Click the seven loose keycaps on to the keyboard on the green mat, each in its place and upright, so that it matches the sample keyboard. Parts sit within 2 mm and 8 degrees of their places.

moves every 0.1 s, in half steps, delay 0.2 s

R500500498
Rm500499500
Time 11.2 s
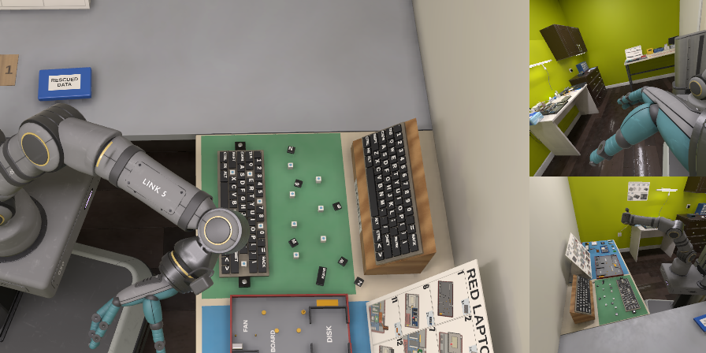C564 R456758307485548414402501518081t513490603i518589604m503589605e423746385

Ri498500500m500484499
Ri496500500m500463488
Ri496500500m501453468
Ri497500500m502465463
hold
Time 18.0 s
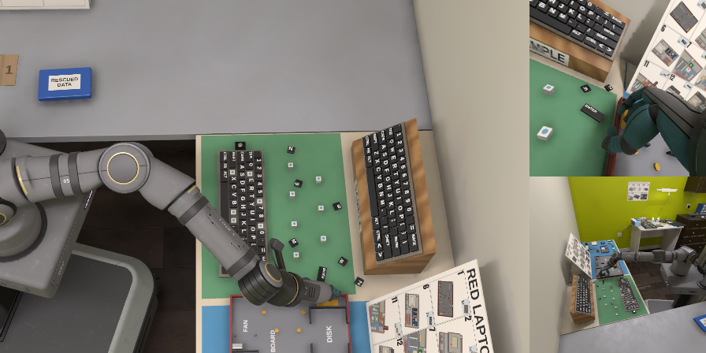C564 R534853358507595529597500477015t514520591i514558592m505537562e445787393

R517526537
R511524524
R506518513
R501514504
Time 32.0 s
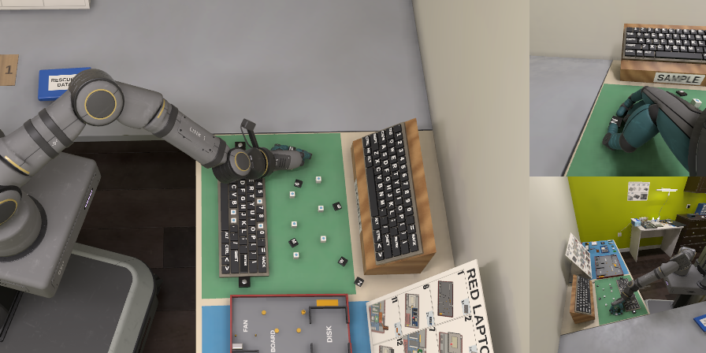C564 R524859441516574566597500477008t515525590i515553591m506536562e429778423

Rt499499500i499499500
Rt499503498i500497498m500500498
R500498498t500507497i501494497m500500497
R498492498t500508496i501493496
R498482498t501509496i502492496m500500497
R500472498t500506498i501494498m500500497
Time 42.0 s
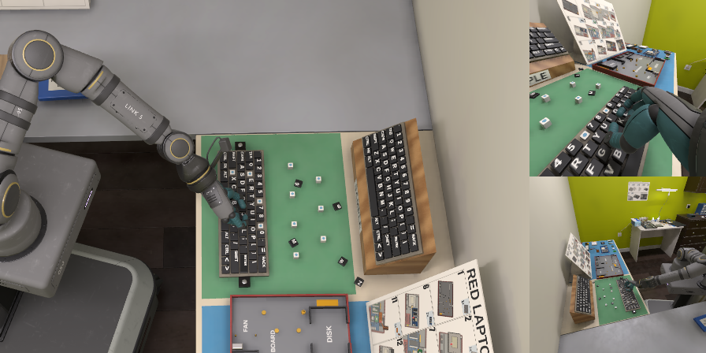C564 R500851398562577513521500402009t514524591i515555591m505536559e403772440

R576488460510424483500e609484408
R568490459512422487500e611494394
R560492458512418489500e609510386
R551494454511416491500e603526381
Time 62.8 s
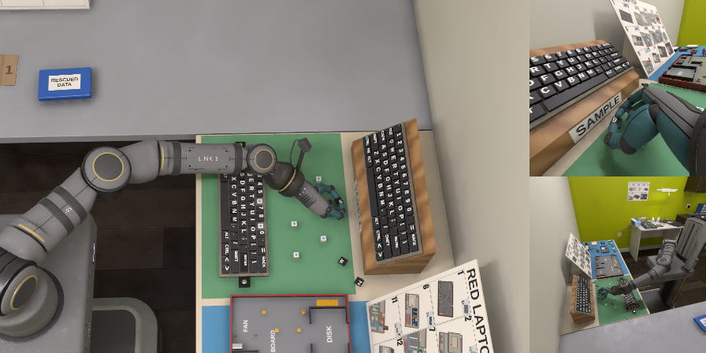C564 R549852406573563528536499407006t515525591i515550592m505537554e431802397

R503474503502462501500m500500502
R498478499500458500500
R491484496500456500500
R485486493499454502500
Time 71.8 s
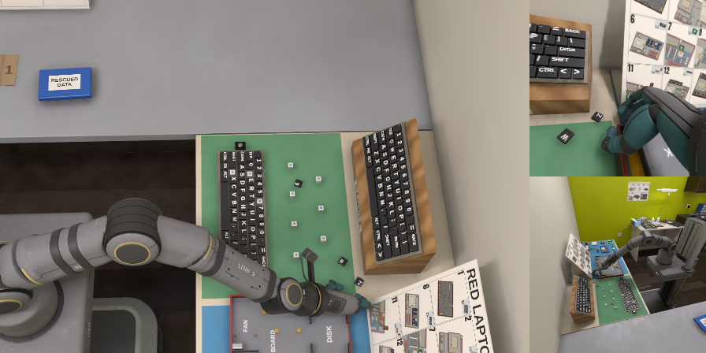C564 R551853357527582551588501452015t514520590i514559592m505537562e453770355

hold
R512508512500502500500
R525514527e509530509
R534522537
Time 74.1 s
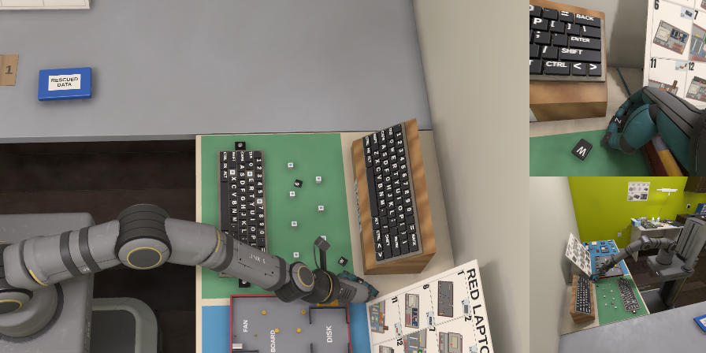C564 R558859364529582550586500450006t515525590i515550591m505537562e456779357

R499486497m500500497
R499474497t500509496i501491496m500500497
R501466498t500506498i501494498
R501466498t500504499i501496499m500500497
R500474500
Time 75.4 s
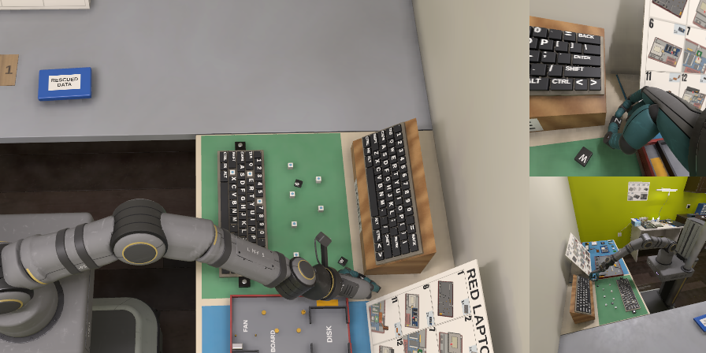C564 R558852364528582550587500451006t515525591i515550592m505538554e454775357

R466452531513468495500m500499503
R459454536516462494500
R455460541516456494500
R451464546516454494500
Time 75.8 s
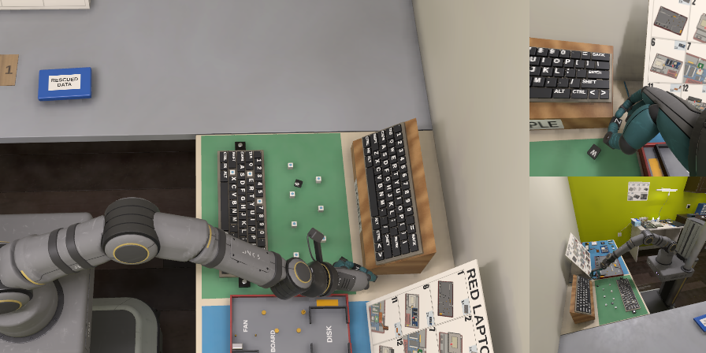C564 R553844369522578558593500464006t515525590i515550592m505537556e452767354

R448472547515452496500t500503499i500497499
R447476548516450499500
R447480548515448500500i501496499
R447482548513448501500t501504499i501496498m500500499
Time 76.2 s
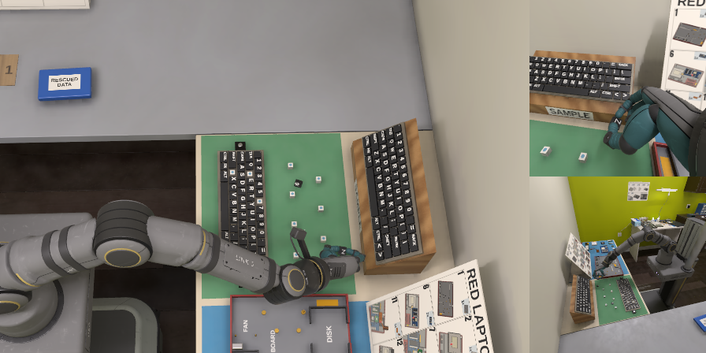C564 R546839376511573567599499485005t515525590i515550592m505537557e450763352

R447486548510448502500
R447488548510448502500
R446490550507448503500
R446492550507448503500
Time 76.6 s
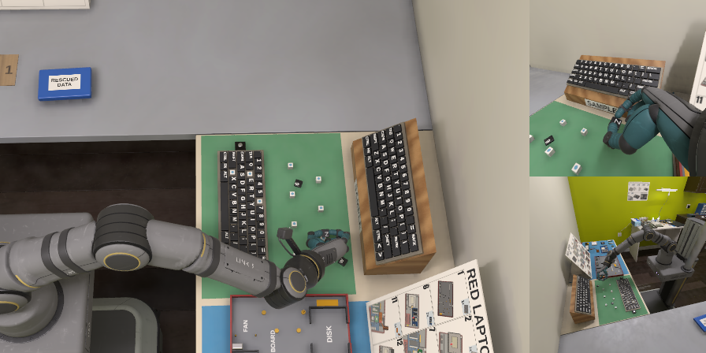C564 R536836385489568572599500516005t516525591i515549592m505537556e451764351

R446492552505448502500
R444494551504448502500i500497499
R444496551502448501500
R444498551500446500500
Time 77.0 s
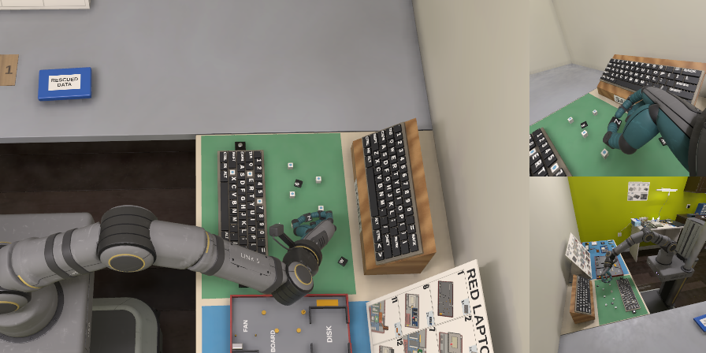C564 R527835393468566568591500542005t516525591i515549592m505537556e452766351

R445500554498446499500
R445500554498446499500
R445504554497448497500t500503499m500500501
R444504551495448496500
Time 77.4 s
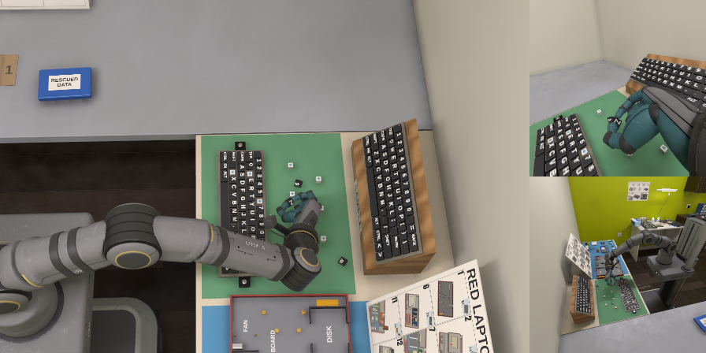C564 R519835400452566558577500564005t516525591i515550592m505537556e453769353

R444508551494448493500
R444508551495448491500
R444512551495448491500
R446514552494448489500
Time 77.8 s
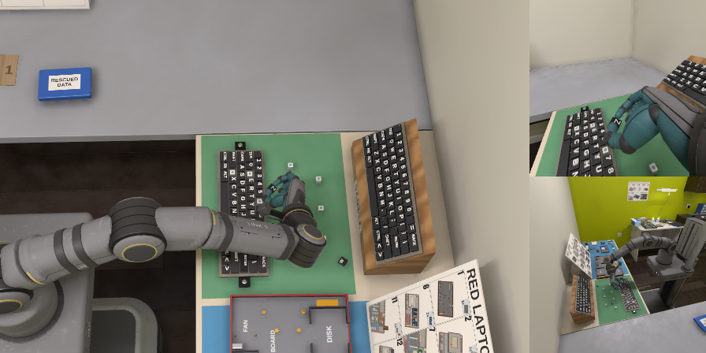C564 R510836407440569541556500583005t516525591i515550592m505537556e454773358

R444518551495450487500
R446520552496450485500
R445526549497450483500
R447532548497452483500
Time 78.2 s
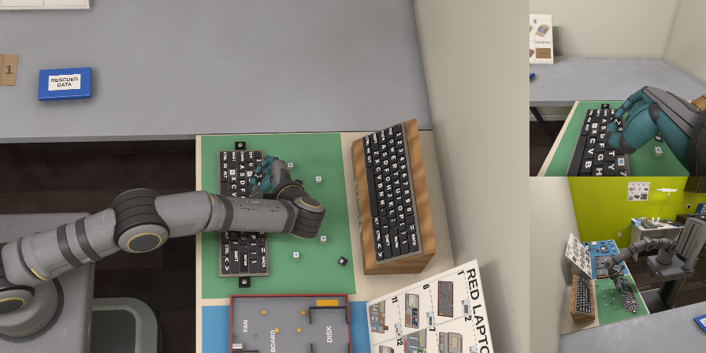C564 R500839416436575519528500596005t516525591i515550592m505537556e453778365

R451540544497456483500
R458546538499462484500
R468548527500472487500
R479546517500482491500
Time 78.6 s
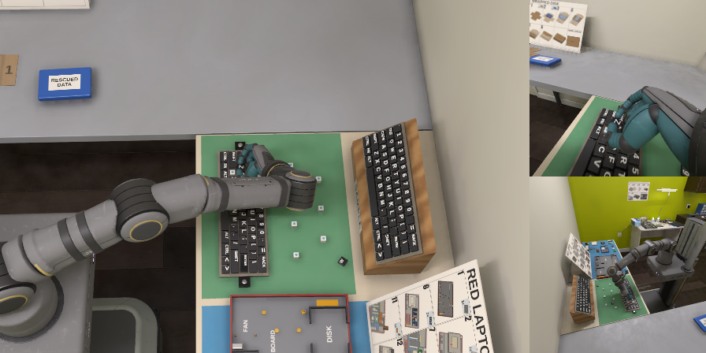C564 R493844422440580504507500600005t516525591i515550592m505537556e452782370

R490532508
R495518502501496498500
hold
hold
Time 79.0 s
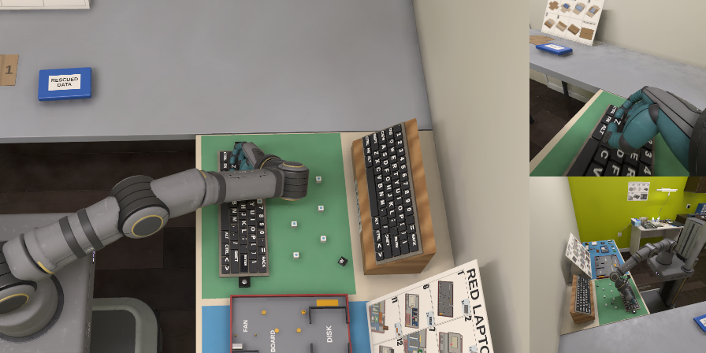C564 R490851425444583498496500600005t516525591i515550592m505537556e451786373

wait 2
R501508498t500504498i501496498
R503516499500502500500t500505498m500501499
R503522499t500506498i501495498m500501498
R503518499
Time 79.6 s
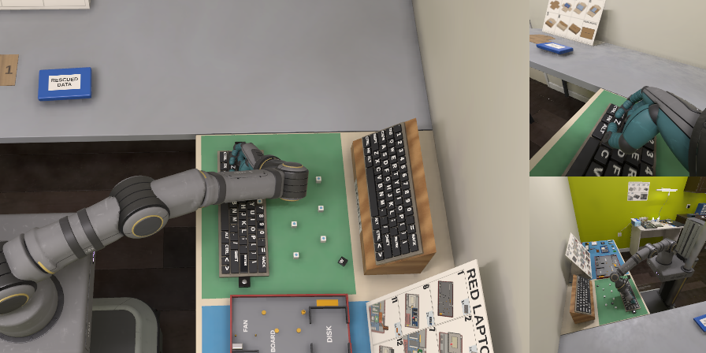C564 R490852425444583498496500600005t516525591i515550592m505537556e451786373

R501514498
R499510497t500504498i500496498
Rt500501499i500499499
Rt500499500i500501500
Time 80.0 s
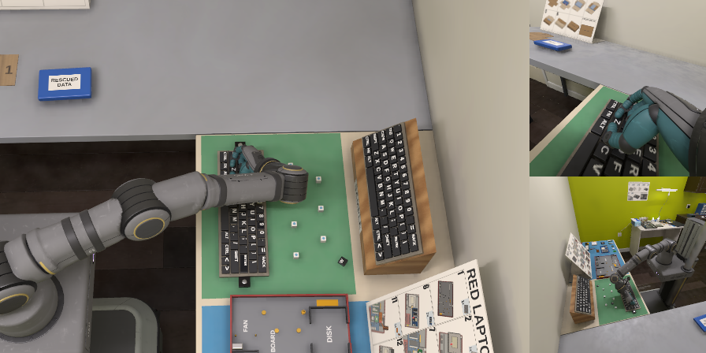C564 R490855425444583498497500600006t516526591i515550592m505538555e452789373

Rt500499500i500502500
Rt500498500i500503500
Rt500497500i500504500
Rt499495501i499506501
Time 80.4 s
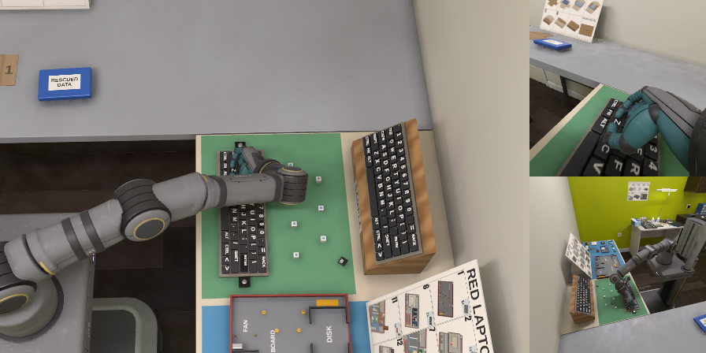C564 R490855425444583498497500600006t516525591i515550592m505538554e452789373

Rt499494501i499506501
Ri499505501
Rt498496500
Ri500503501
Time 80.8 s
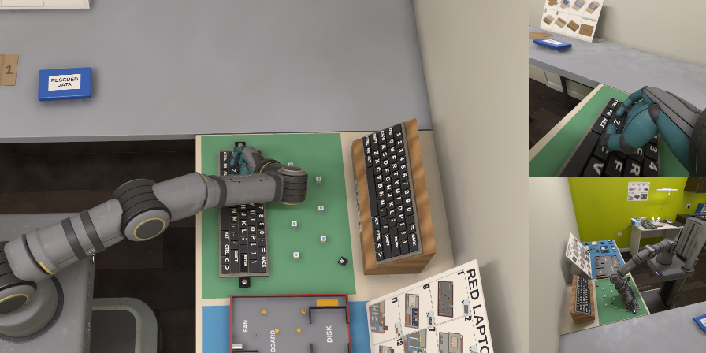C564 R490855425444583498497500600012t516521591i515554591m505538554e452789373

Rt498500499i500501500m500499508
R500498500t499505499i500497499m500499507
R500494500t499509498i500493498m500500503
R498490499t500510497i501491496m500500497
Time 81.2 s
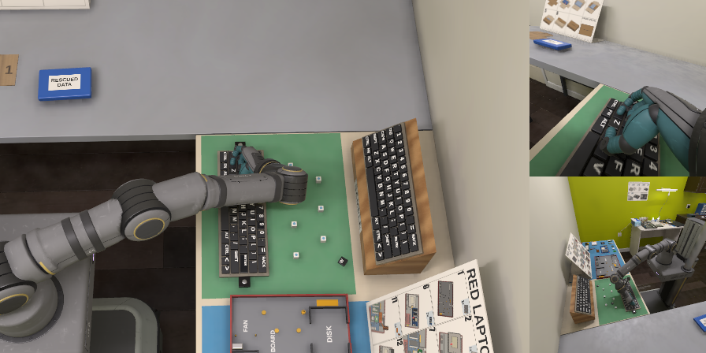C564 R490855425444583498497500600015t515518590i515556591m505536558e452789373

Rt500508498i501492497m500500497
R498492499t501507498m500500497
Rt500505499i500496500m500500497
Rt500496503i499503504m500500505
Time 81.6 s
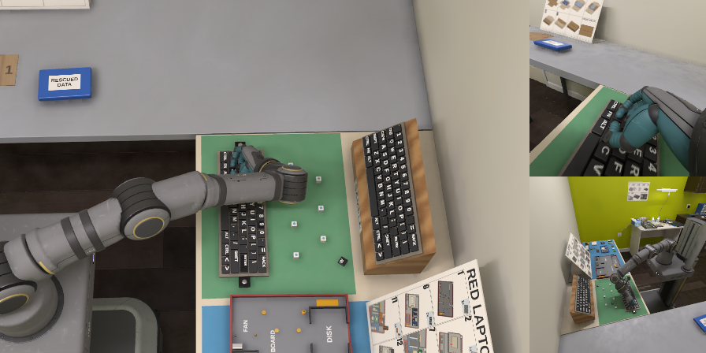C564 R490854425444583498497500600001t515529588i516547588m505536558e452788373

Rt500499503i500500504
Rt500501503i500498503
Rt500504501
Rt500505500i500496500
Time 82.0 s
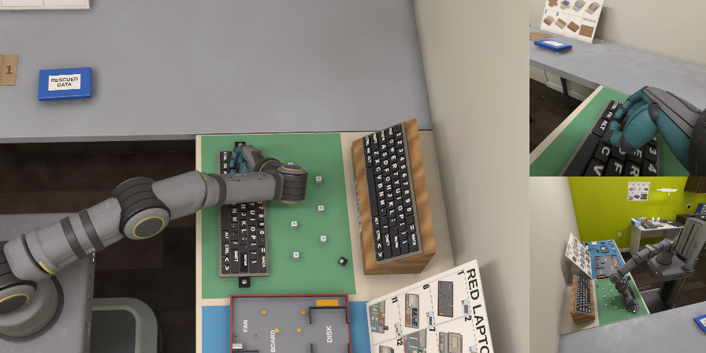C564 R490854425444583498497500600000t515529590i516547592m505536561e452788373

Rt500505499i500497499
Rt500504500
R501502498t500502499i501497498
R501506498t501505497i502493496m500500498
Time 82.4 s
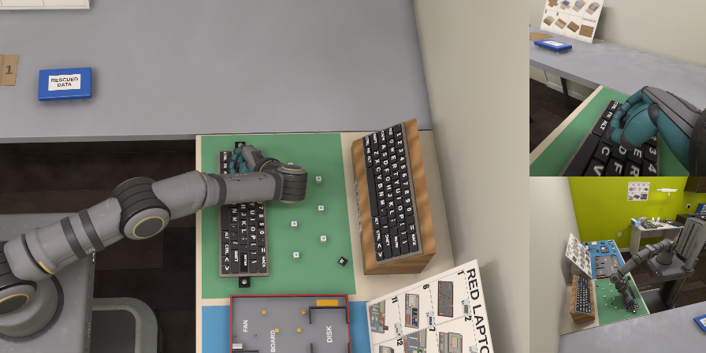C564 R490854425444583498497500600000t515534591i516543592m505536562e452788373

R501508498t501509494i502490493m500500497
R499510497
R499510497i498492495m500500497
R499512497i501492495m500500497
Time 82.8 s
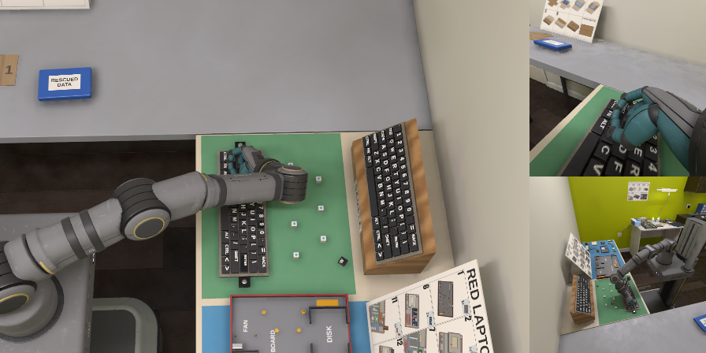C564 R490855425444583498497500600000t515535590i518542591m505536560e452789373

Ri501492495
Rm500500497
R501510498
Rm500500498
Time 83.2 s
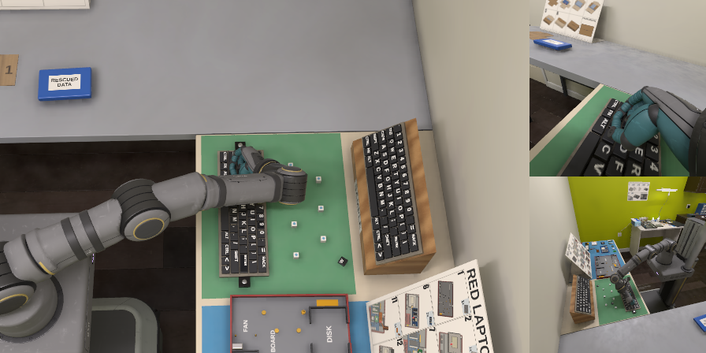C564 R490855425444583498497500600000t514535589i516542591m505537556e452789373

Rm500500498
Rm500501498
R501508498
R501500498
R499490497
R494476493499500502500t501504498i501497497m500500502
R487460485500502504500t500495500i499507500m500500504
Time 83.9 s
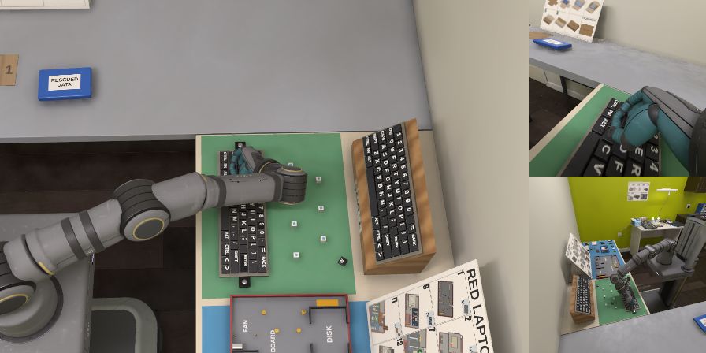C564 R490855425444583498497500600000t514534589i516542591m505538553e452789373

R472450470501504507500t500488501i498514500m500498507
R457448454499508511500t500488502i498513501m500499507
R445452438500510515500m500499504
R441458427501514518500t500496500m500501503e476404467
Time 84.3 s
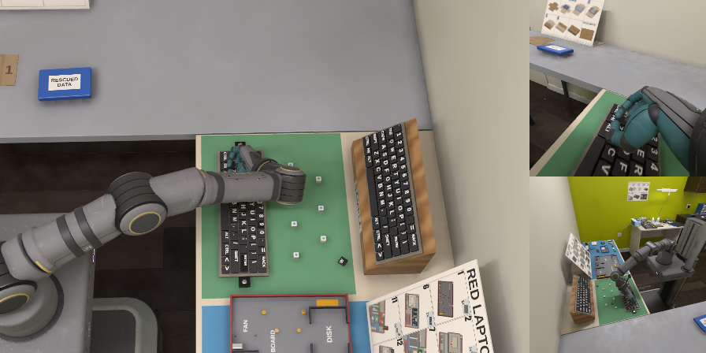C564 R487850423443582499498500600003t514528590i515551591m505536558e451783373

R453468426502520521500
R472478432502524521500
R497492454501522516500
R517502477499518511500
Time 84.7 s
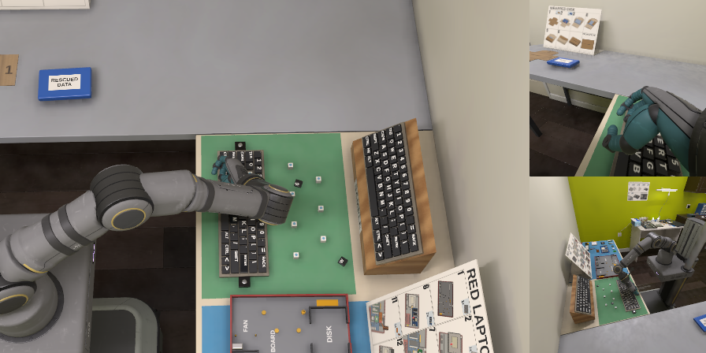C564 R479843411435575506509500600012t514522590i514556592m505537562e447765368

R520506494499512506500
hold
hold
hold
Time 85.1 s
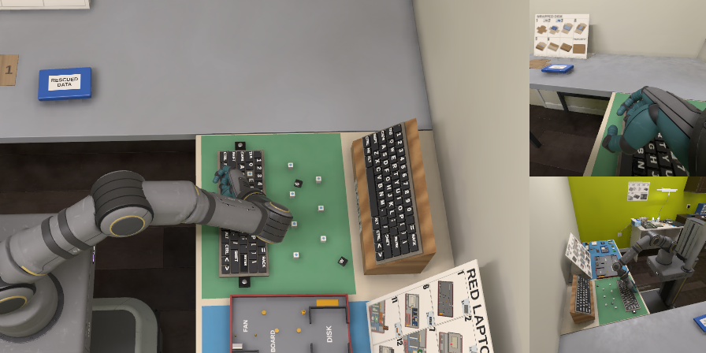C564 R480844409432572511516500599012t514522590i514556592m505537562e448766366

hold
B504500500
B514500500
B530500500
B544500500
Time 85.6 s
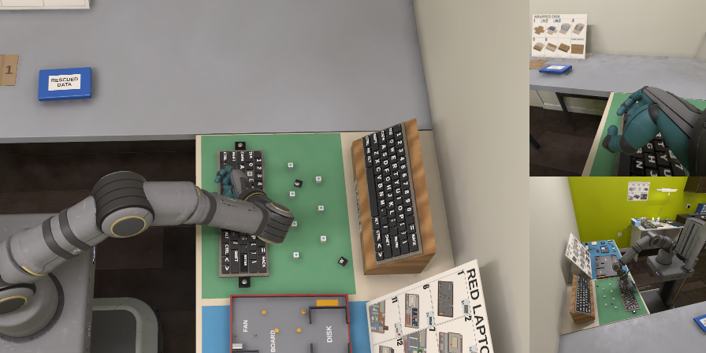C564 R481843409432572512517500599012t514522590i514556592m505537562e448766366

B555500500
B560500500
B561500500
B557500500
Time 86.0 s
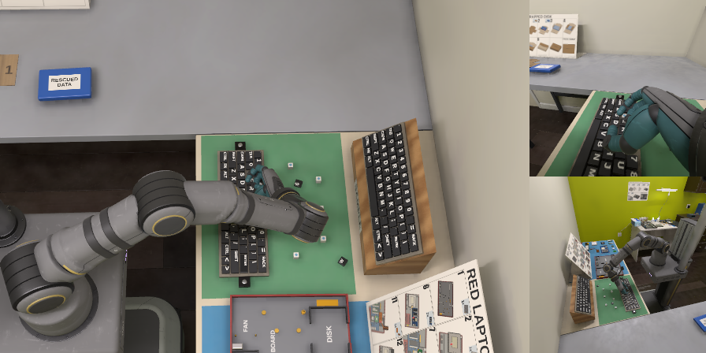C564 R500844410432572512517500599012t514522590i514556592m505537562e465767366

B548500500
B535499500
B519500500
hold
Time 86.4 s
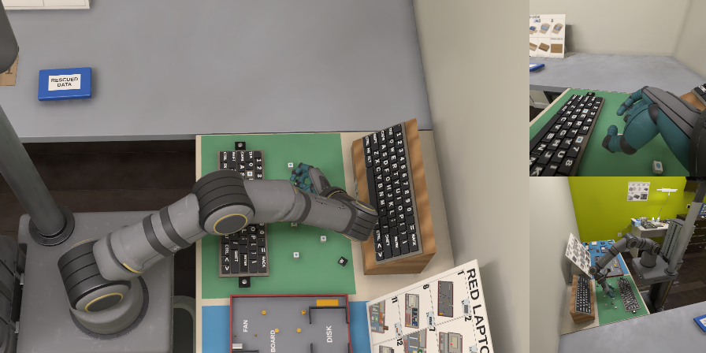C564 R524844411431572512517501599012t514522590i514556592m505537562e491766368

R496496498
hold
hold
hold
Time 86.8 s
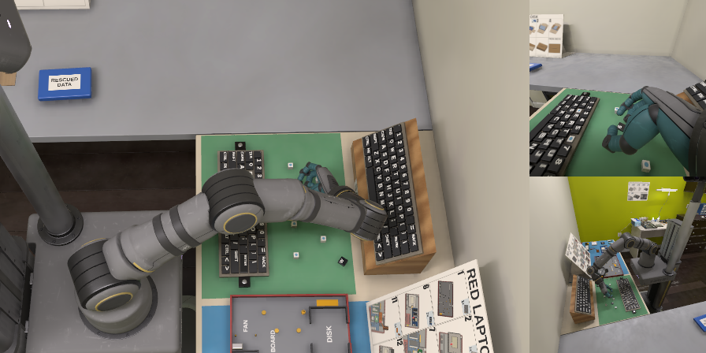C564 R525844411432572512517500599012t514522590i514556592m505537562e492766368

hold
R513504506
R529512513501502498500
R546528521501502494500
R553538524499504488500
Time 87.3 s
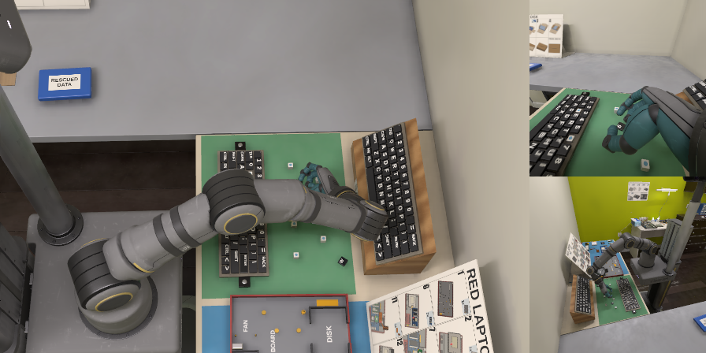C564 R526844411432572512517500599012t514522590i514556592m505537562e493768368

R547542522498502486500
R536538517498502486500
R522526510
hold
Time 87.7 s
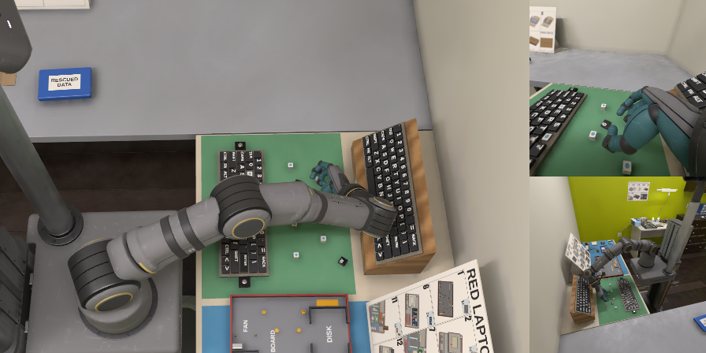C564 R533849415435575512518500598012t514522590i514556592m505537562e496775369

hold
hold
hold
R481506507500502500500
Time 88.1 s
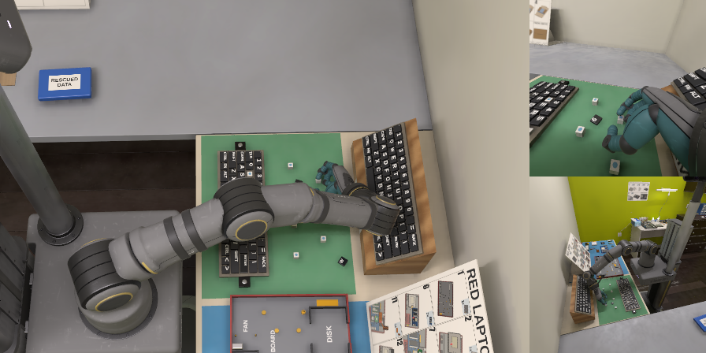C564 R536852416438578512519500598012t514522590i514556592m505537562e496778369

R466514513
R453522520
R454526519499502497500
R465526515
R475524511
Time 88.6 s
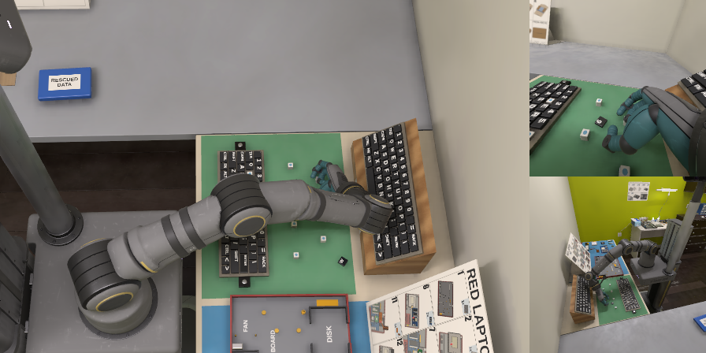C564 R531855418438578512519500598012t514522590i514556592m505537562e495775371

R487518505
R495512502
R498508499
hold
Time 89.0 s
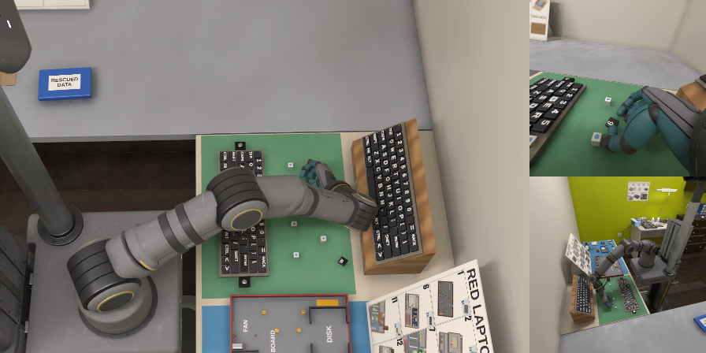C564 R527858420439578512520500598012t514522590i514556592m505537562e494774372

Ri500501500
Rt500502500i500497500
Rt500505500i500495500
hold
Ri500495500
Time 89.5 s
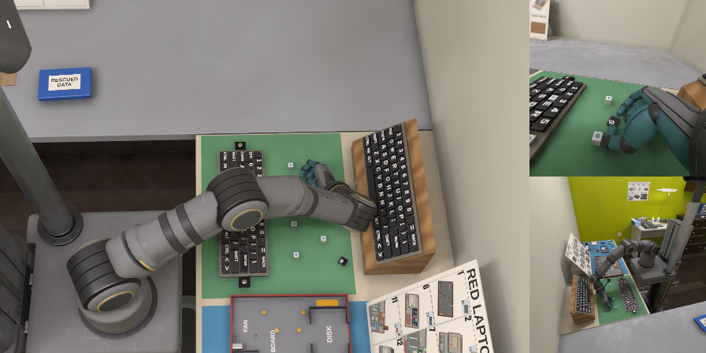C564 R527859420439579512520500598012t514522590i515556591m505537562e494775372

Ri501496500
Rt500499500i500499500
Rt500503498i501496498m500500498
Rt500507497i501493496m500500497
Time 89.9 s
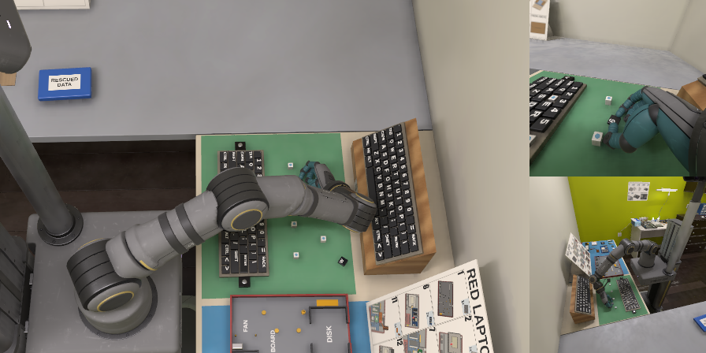C564 R527859420439579512520500598006t515526590i515551592m506537562e494775372

hold
R499498497t501509497i502491496m500500497
R499492497i502491496
R499482497m500500497
R501472498t500506497i500494497
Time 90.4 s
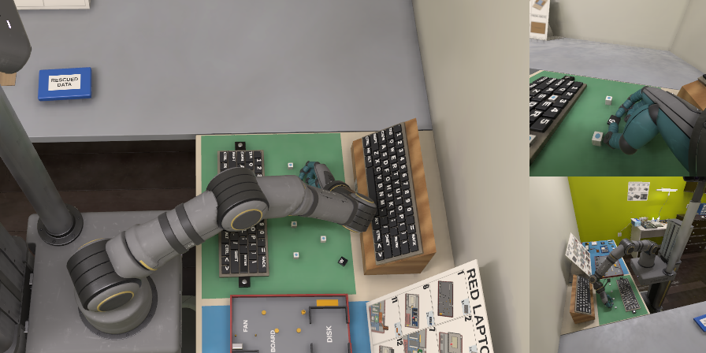C564 R527859420439579512520500598005t515526590i515551591m506537559e494775372

R501466498t500504498i499496498m500500497
R501466498
R498474499m500500498
Rm500501498
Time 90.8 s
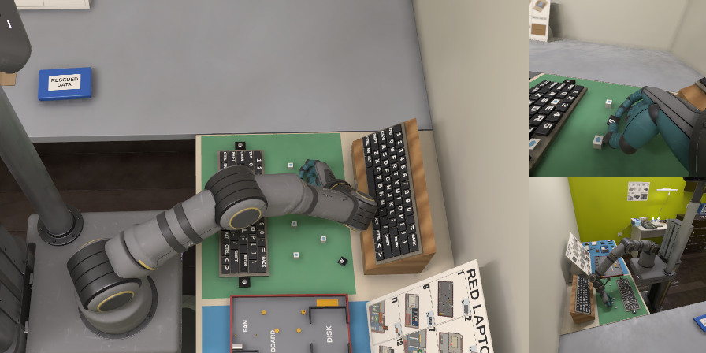C564 R527856420439579512520500598006t515526590i515550591m506537556e493772372

hold
R501498498
hold
hold
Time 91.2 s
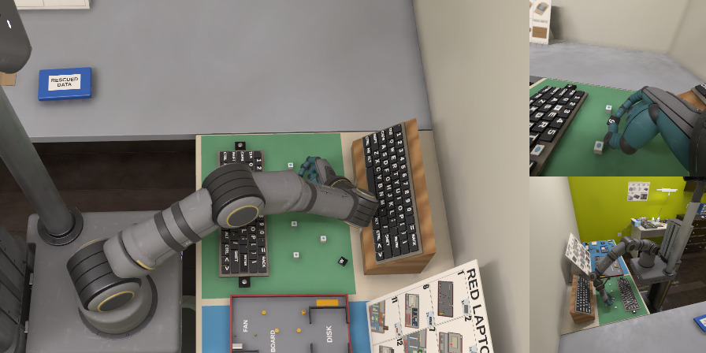C564 R527853420439578512520500598006t515525590i515550591m506538553e492770372

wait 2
R502490501501508503500t500503499i500497499
R504482502502516505500t500502499i500498499m500499501
R506476505503528508500m500499502
R509476509503536508500m500499503
